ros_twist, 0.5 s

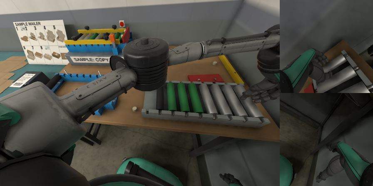R 225 -289 603, 0 0 -100, 100 0 0, 96, tips 15 -12 123, 21 106 124, 4 106 125, -13 107 122, -28 104 102. L 513 -240 911, -5 17 -98, -27 95 17, 34, tips 15 -23 124, 21 -71 125, 4 -71 126, -13 -71 121, -27 -74 109. Base. Head 24 42. Camera 149 34 1247, 55 30 -77, 40 -91 -7

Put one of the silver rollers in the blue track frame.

right_twist: {linear: {x: 0.000, y: 0.000, z: 0.000}, angular: {x: 0.00, y: 0.00, z: 0.00}}
right_gripper: {position: 0.096}
right_thumb: {thumb_x: 0.000, thumb_y: 0.000, thumb_z: 0.000}
right_index: {index_x: 0.000, index_y: 0.000, index_z: 0.000}
right_middle: {middle_x: 0.000, middle_y: 0.000, middle_z: 0.000}
right_ring: {ring_x: 0.000, ring_y: 0.000, ring_z: 0.000}
right_little: {little_x: 0.000, little_y: 0.000, little_z: 0.000}
left_twist: {linear: {x: -0.002, y: 0.004, z: -0.021}, angular: {x: 0.00, y: 0.00, z: 0.00}}
left_gripper: {position: 0.034}
left_thumb: {thumb_x: 0.000, thumb_y: 0.000, thumb_z: 0.000}
left_index: {index_x: 0.000, index_y: 0.000, index_z: 0.000}
left_middle: {middle_x: 0.000, middle_y: 0.000, middle_z: 0.000}
left_ring: {ring_x: 0.000, ring_y: 0.000, ring_z: 0.000}
left_little: {little_x: 0.000, little_y: 0.000, little_z: 0.000}
cmd_vel: {linear: {x: 0.000, y: 0.000}, angular: {z: 0.000}}
head: {pan: 0.00, tilt: 0.00}
